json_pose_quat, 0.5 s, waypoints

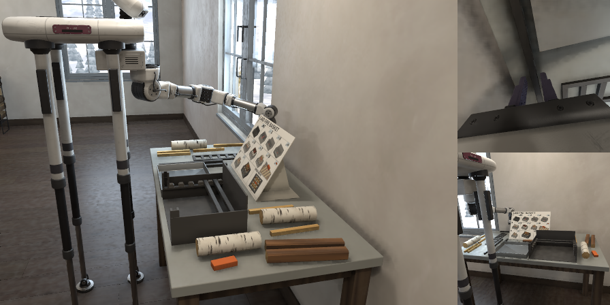R 855 1 801, 0 0 -100, -100 0 0, 28. Base. Camera 182 -1728 1424, 24 92 -32, 97 -25 2
{"arm": {"position": [0.855, 0.001, 0.801], "rotation": [0.000, 0.706, -0.708, 0.000], "gripper": 0.028}, "base": [0.000, 0.000, 0.000]}

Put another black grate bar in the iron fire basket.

{"arm": {"position": [0.855, 0.002, 0.775], "rotation": [0.000, 0.706, -0.708, 0.001]}}
